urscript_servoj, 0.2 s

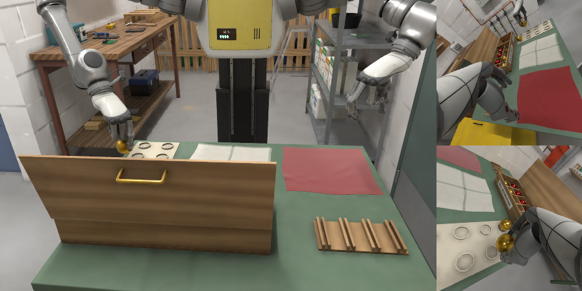R joints 89 83 -134 117 -11 -3 94, 519 -306 99, 0 1 -100, 70 71 1, 29, tips 13 18 134, 16 77 136, 7 49 68, -11 46 60. L joints 61 98 -70 128 110 -39 -28, 503 346 202, 0 0 -100, -46 89 0, 68, tips 12 -9 134, 26 -93 136, 7 -93 135, -11 -44 71. Torso joints 783. Base. Camera 1345 72 539, -88 -12 -47, -11 99 -3
servoj([1.5546, 1.4547, -2.3330, 2.0466, -0.1930, -0.0450, 1.6377]) # right
rq_move(184) # right
set_thumb([0.013, 0.018, 0.134]) # right
set_index([0.016, 0.077, 0.136]) # right
set_middle([0.007, 0.049, 0.068]) # right
set_ring([-0.011, 0.046, 0.060]) # right
servoj([1.0649, 1.7035, -1.2286, 2.2315, 1.9187, -0.6732, -0.4875]) # left
rq_move(87) # left
set_thumb([0.012, -0.009, 0.134]) # left
set_index([0.026, -0.093, 0.136]) # left
set_middle([0.007, -0.093, 0.135]) # left
set_ring([-0.011, -0.044, 0.071]) # left
set_torso([0.783])
set_base([0.000, 0.000, 0.0000])

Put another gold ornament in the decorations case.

servoj([1.7029, 1.4010, -2.4287, 2.0442, -0.1242, -0.0224, 1.6790]) # right
rq_move(221) # right
set_thumb([0.014, 0.030, 0.132]) # right
set_index([0.017, 0.065, 0.133]) # right
set_middle([0.007, 0.048, 0.068]) # right
servoj([1.0654, 1.7016, -1.2284, 2.2291, 1.9193, -0.6745, -0.4878]) # left
set_base([0.000, 0.000, 0.0001])
